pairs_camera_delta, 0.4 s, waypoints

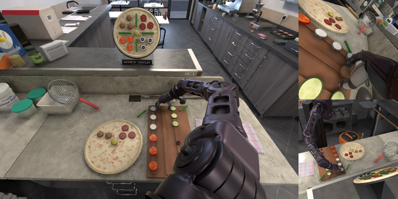R 89 55 797, 0 71 70, -99 -7 7, 50, tips 12 8 105, 20 71 105, 6 71 105, -8 33 56, -18 33 50. Base. Head -48 44. Camera 630, 0 -71 -70

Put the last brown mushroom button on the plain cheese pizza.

position x=-1 y=+0 z=+1 grip=-3 thumb thumb_x=+0 thumb_y=+6 thumb_z=+0 index index_x=+0 index_y=-6 index_z=+0 middle middle_x=+0 middle_y=-6 middle_z=+0 ring ring_x=+0 ring_y=+0 ring_z=+0 little little_x=+0 little_y=+0 little_z=+0 | base forward=+0 left=+0 turn_left=+0.0
